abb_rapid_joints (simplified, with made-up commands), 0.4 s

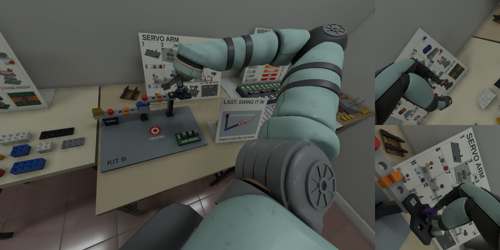R joints 136 98 -122 132 -149 94 -130, 482 -369 957, -2 -29 -96, 94 -33 8, 1, tips 14 30 104, 14 50 105, 6 38 53. L joints 101 57 -55 69 111 -86 31, 688 190 1056, 3 0 -100, -88 48 -3, 18, tips 13 -18 104, 13 -61 105, 5 -37 62. Torso joints 156. Base. Head -44 41. Camera 179 -59 1262, 37 -52 -77, -67 -72 17
T_ROB_R: MoveAbsJ [135.9,97.8,-121.7,131.8,-149.1,93.6,-130.2], v10, fine, tool0;
T_ROB_R: g_MoveTo 1.5;
T_ROB_R: Set_thumb [14.2,29.8,104.2];
T_ROB_R: Set_index [13.9,49.5,105.3];
T_ROB_R: Set_middle [5.8,38.3,52.9];
T_ROB_L: MoveAbsJ [100.9,56.8,-55.0,68.9,110.6,-86.4,31.3], v10, fine, tool0;
T_ROB_L: g_MoveTo 17.9;
T_ROB_L: Set_thumb [13.1,-18.2,104.1];
T_ROB_L: Set_index [12.8,-60.8,105.2];
T_ROB_L: Set_middle [5.5,-36.5,61.8];
Set_torso [156.4];
Set_base [0.0,0.0,0.0];
Set_head [-43.7,41.2];

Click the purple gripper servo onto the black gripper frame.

T_ROB_R: MoveAbsJ [135.0,97.1,-121.8,130.8,-147.9,92.4,-130.8], v20, fine, tool0;
T_ROB_R: g_MoveTo 0.0;
T_ROB_R: Set_thumb [15.2,39.8,101.1];
T_ROB_R: Set_index [15.2,39.7,102.0];
T_ROB_R: Set_middle [5.8,38.3,52.8];
T_ROB_L: MoveAbsJ [100.9,56.7,-55.0,68.7,110.6,-86.4,31.3], v10, fine, tool0;
T_ROB_L: g_MoveTo 17.8;
T_ROB_L: Set_thumb [13.3,-18.7,104.1];
T_ROB_L: Set_index [12.7,-59.9,105.2];
T_ROB_L: Set_middle [5.5,-36.5,61.2];
Set_base [0.0,0.1,0.0];
